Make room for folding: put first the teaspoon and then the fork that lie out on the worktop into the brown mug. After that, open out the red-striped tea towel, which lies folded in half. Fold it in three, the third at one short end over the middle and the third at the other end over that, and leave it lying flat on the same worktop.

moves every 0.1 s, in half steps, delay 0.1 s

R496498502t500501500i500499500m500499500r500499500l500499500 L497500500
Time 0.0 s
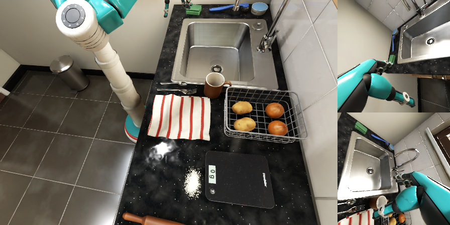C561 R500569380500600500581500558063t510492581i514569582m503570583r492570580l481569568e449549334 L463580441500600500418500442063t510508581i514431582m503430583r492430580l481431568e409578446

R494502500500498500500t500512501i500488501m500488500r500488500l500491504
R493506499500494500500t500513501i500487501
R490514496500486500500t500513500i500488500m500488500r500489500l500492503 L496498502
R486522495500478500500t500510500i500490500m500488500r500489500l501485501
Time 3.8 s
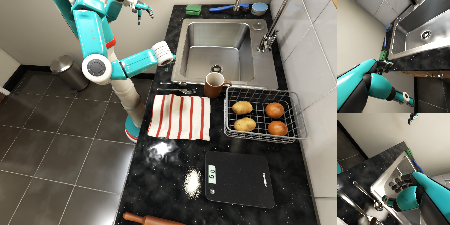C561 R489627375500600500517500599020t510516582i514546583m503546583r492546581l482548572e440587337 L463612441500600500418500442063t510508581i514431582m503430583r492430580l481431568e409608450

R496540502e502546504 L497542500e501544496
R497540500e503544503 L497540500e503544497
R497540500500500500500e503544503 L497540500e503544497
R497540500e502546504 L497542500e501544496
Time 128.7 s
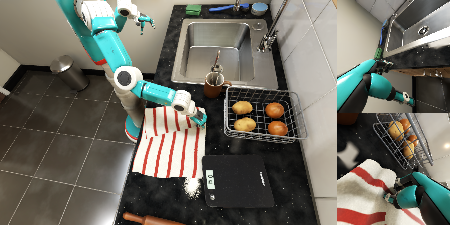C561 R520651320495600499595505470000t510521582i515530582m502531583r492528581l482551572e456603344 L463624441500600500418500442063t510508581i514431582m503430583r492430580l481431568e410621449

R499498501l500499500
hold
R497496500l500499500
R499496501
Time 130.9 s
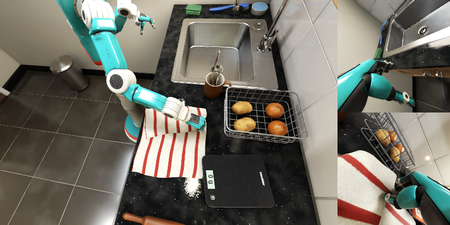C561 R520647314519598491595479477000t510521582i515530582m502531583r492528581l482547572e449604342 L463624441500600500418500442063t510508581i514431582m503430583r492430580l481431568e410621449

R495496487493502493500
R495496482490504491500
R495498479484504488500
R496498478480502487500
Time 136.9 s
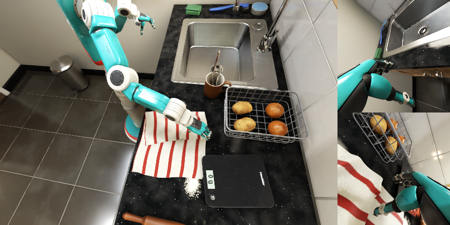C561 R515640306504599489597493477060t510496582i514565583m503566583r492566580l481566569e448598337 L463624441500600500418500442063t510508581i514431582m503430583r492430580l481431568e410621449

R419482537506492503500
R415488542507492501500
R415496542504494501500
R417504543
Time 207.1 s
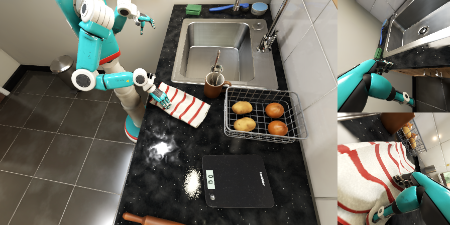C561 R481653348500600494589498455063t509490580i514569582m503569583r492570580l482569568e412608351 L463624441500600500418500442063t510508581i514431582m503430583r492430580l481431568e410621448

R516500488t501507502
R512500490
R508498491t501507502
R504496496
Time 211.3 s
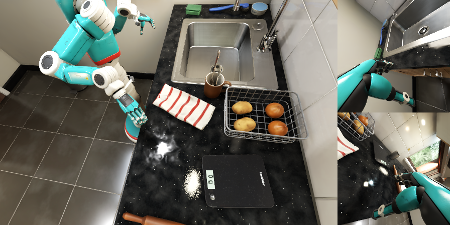C561 R465618314515596478569474433063t510492581i514569582m503569583r492570580l482569568e396591351 L463624441500600500418500442063t510508581i514431582m503430583r492430580l481431568e411622448

done
